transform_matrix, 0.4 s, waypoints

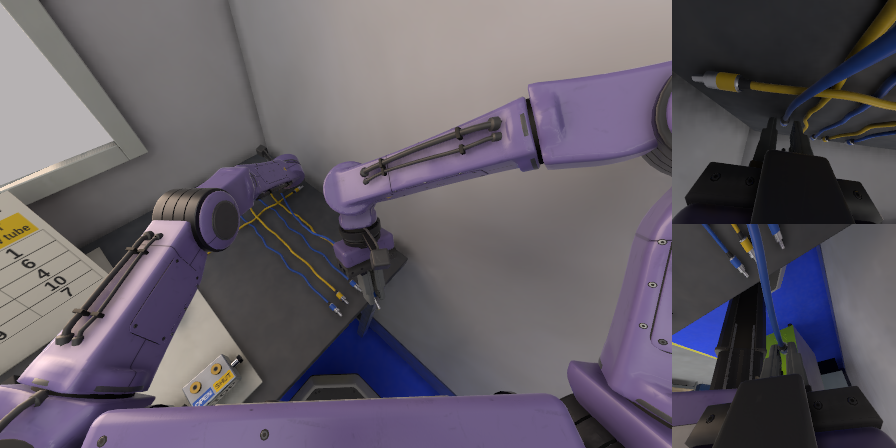R 300 -80 1027, -47 -21 -86, 41 -91 0, 11. L 760 197 887, 58 41 -71, -58 82 0, 21. Base. Camera 124 -2 1487, 60 -2 -80, -3 -100 0
right matrix: 0.782 0.413 -0.466 0.300 0.356 -0.911 -0.210 -0.080 -0.512 -0.002 -0.859 1.027; gripper: 0.011
left matrix: -0.577 -0.579 0.576 0.760 -0.408 0.816 0.410 0.197 -0.707 0.002 -0.707 0.887; gripper: 0.021
base: 0.000 0.000 0.000

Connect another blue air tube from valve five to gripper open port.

right matrix: 0.780 0.415 -0.469 0.299 0.358 -0.910 -0.208 -0.079 -0.513 -0.006 -0.858 1.027; gripper: 0.000
left matrix: -0.573 -0.580 0.579 0.768 -0.408 0.815 0.411 0.202 -0.711 -0.001 -0.704 0.877
base: 0.000 0.000 -0.001
